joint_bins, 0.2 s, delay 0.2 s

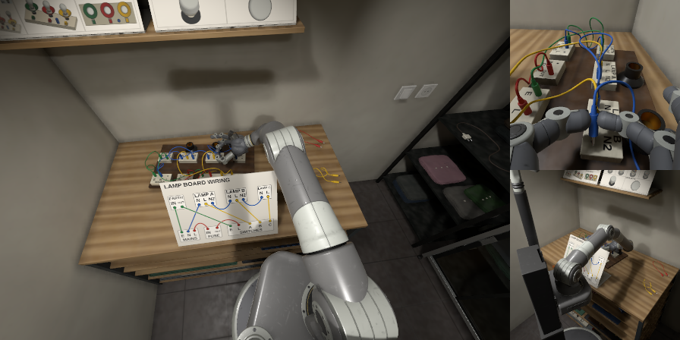R joints -32 77 -11 59 61 87 -68, 588 545 80, -31 85 -42, 94 34 -1, 6, tips 0 -17 157, 30 95 176, 0 12 160, -30 102 173. Torso joints 837. Base. Head 16 55. Camera 9 176 875, 55 16 -82, 27 -96 0

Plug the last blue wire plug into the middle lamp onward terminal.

128 128 128 128 128 128 128 0 128 128 128 128 132 126 128 128 128 128 133 125 128 128 128 128 128 128
